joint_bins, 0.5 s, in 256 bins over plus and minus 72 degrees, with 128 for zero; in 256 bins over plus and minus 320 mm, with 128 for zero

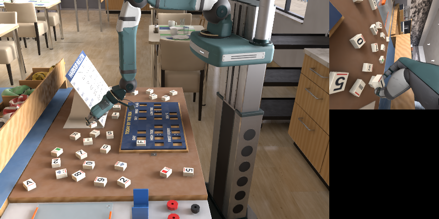R joints 0 74 105 -51 -53, 603 -13 884, 41 -48 -78, 76 65 1, 15, tips 15 24 125, 15 66 126, 7 44 68. Torso joints 866. Base. Camera 635 1239 1540, -25 -86 -44, -96 27 2

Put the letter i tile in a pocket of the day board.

119 136 154 98 135 2 128 128 128 128 128 128 128 128 128 128 128 128 128
